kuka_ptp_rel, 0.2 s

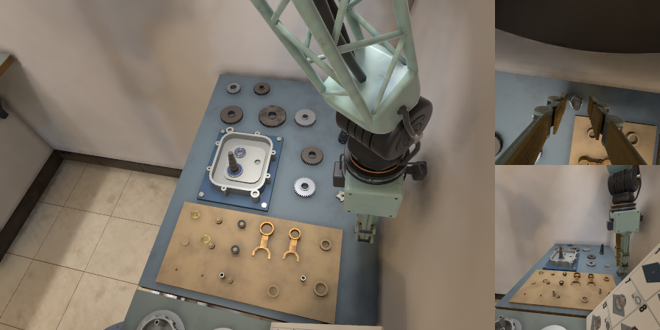R joints 51 45 107 -13 23 51, 508 -629 68, 0 -14 -99, -100 0 0, 44. Torso joints 155. Camera 213 -510 733, 50 20 -84, 23 -97 -10

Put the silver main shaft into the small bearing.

PTP_REL {A1 -0.07, A2 0.00, A3 0.01, A4 -0.01, A5 0.01, A6 0.09}
GRIP(35.2)
